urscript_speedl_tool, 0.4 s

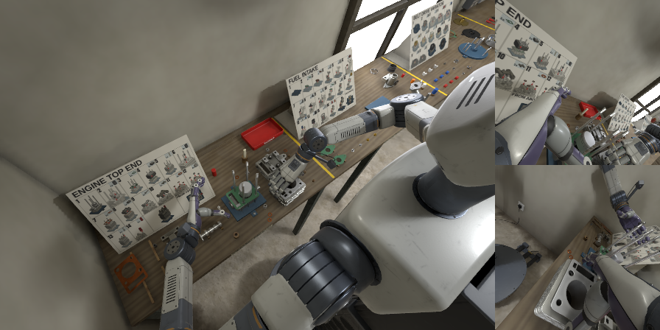R 168 884 466, -2 100 -2, -76 -3 -65, 96, tips 15 -29 113, 21 123 113, 4 123 114, -13 124 111, -29 120 89. L -105 764 364, 79 21 57, 59 0 -81, 96, tips 15 36 106, 21 -130 107, 4 -130 108, -13 -131 105, -31 -125 83. Base. Camera 950, 0 84 54, 100 0 0

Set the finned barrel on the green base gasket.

speedl(in_tool([-0.002, 0.000, 0.017, 0.00, 0.00, 0.00]), a=5) # right
rq_move(0) # right
set_thumb([0.000, 0.000, 0.000]) # right
set_index([0.000, 0.000, 0.000]) # right
set_middle([0.000, 0.000, 0.000]) # right
set_ring([0.000, 0.000, 0.000]) # right
set_little([0.000, 0.000, 0.000]) # right
speedl(in_tool([0.000, 0.000, 0.000, 0.00, 0.00, 0.00]), a=5) # left
rq_move(0) # left
set_thumb([0.000, 0.000, 0.000]) # left
set_index([0.000, 0.000, 0.000]) # left
set_middle([0.000, 0.000, 0.000]) # left
set_ring([0.000, 0.000, 0.000]) # left
set_little([0.000, 0.000, 0.000]) # left
set_base([0.000, 0.000, 0.000])
